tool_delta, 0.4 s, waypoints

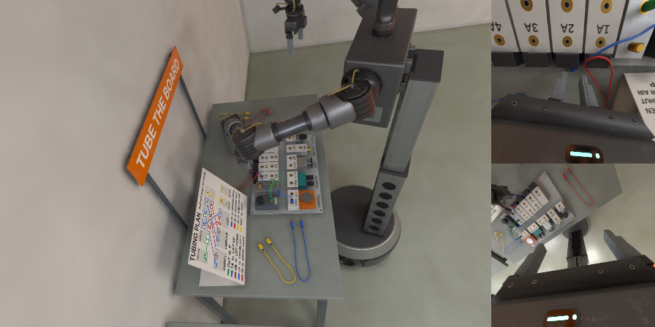R 93 681 1170, 0 100 0, 42 0 91, 110. L -187 1139 916, 5 100 -1, -27 0 -96, 24. Base. Camera 2083, -14 77 62, 98 18 0

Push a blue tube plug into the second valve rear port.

R500500500 L499501507499499501500 B500500500
